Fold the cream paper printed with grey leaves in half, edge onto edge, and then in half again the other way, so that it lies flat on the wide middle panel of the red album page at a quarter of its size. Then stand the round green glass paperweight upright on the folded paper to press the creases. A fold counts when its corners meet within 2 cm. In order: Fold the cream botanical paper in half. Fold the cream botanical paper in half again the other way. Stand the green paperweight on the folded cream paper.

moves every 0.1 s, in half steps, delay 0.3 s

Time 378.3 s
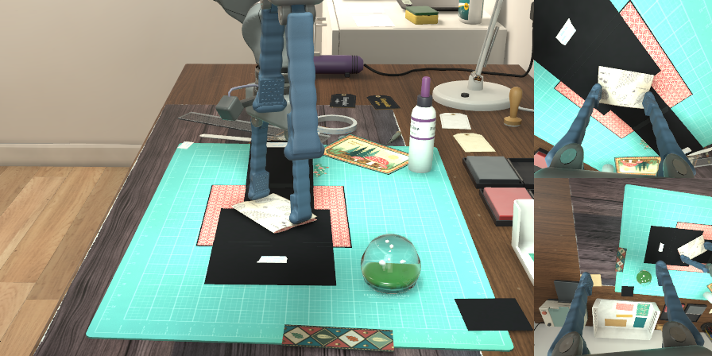C522 R503560423500600500479500598124e458490353 L503614499500600500441500581082e443507539

L500514500
L500518500
L500518500
L499524502
L497530501
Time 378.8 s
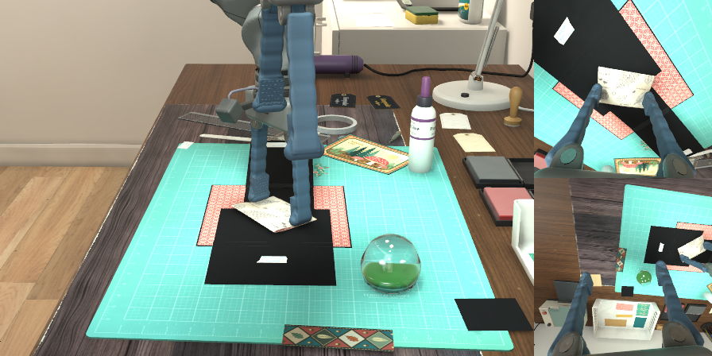C522 R503560423500600500479500598124e458490353 L503615499500600500441500581082e443508539

L497536501
L496538500
hold
hold
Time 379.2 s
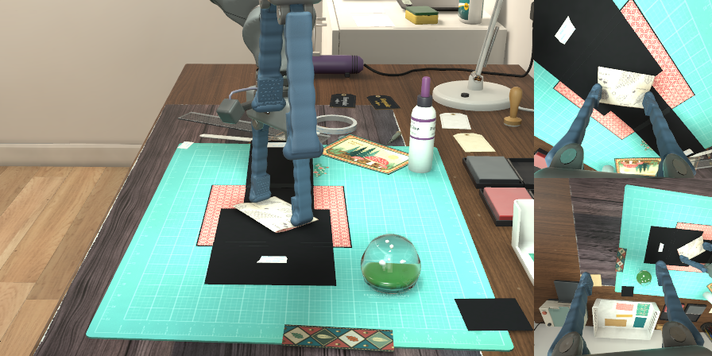C522 R503560423500600500479500598124e458490353 L503615499500600500441500581082e443508539

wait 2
L492540503500502500495
hold
L492542503
L492544503
hold
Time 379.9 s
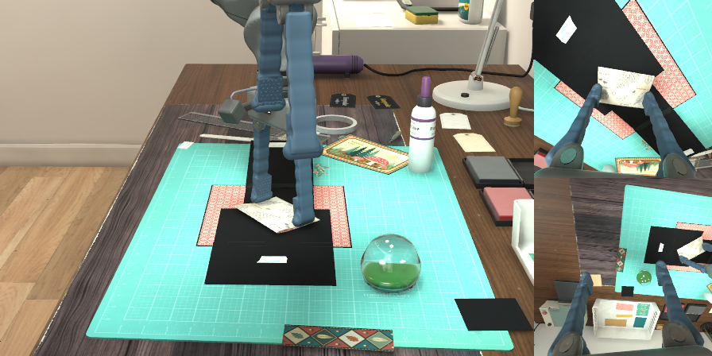C522 R503560423500600500479500598124e458490353 L504615498501600500441500581082e443508538

hold
hold
hold
L490544503499500502500
hold
